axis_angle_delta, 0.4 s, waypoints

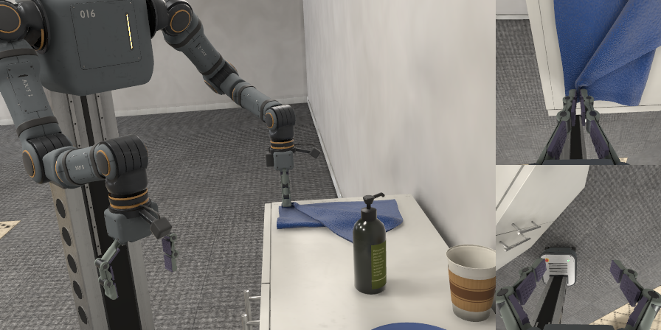R 531 -216 115, 0 0 -100, 0 -100 0, 106. L 318 361 33, 4 -3 -100, 71 -70 5, 5. Camera 1273 -592 565, -72 62 -30, 67 74 -8

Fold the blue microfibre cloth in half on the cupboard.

right position: 0.0 0.0 0.0; rotation: 0.69 -0.73 0.01 0.1
left position: 0.0 -0.1 0.2; rotation: 0.50 -0.11 -0.86 0.2; gripper: 0.4
